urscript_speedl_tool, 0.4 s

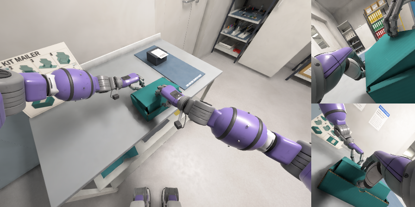R 26 438 339, -32 85 42, -52 -53 68, 38, tips 15 20 125, 21 72 125, 4 72 125, -13 72 121. L -82 484 459, 42 88 23, -66 47 -58, 4, tips 15 -37 124, 21 -56 126, 4 -56 125, -12 -57 121. Base. Head 0 54. Camera 1373, 0 81 58, 100 0 0

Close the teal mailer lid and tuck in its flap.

speedl(in_tool([0.001, -0.001, -0.003, 0.70, 0.00, 0.00]), a=5) # right
rq_move(158) # right
set_thumb([0.000, 0.000, 0.000]) # right
set_index([0.000, 0.000, 0.000]) # right
set_middle([0.000, 0.000, 0.000]) # right
set_ring([0.000, 0.000, 0.000]) # right
speedl(in_tool([0.000, 0.000, 0.000, 0.00, 0.00, 0.00]), a=5) # left
rq_move(246) # left
set_thumb([0.000, 0.000, 0.000]) # left
set_index([0.000, 0.000, 0.000]) # left
set_middle([0.000, 0.000, 0.000]) # left
set_ring([0.000, 0.000, 0.000]) # left
set_base([0.000, 0.000, 0.000])
set_head([0.00, 0.00])
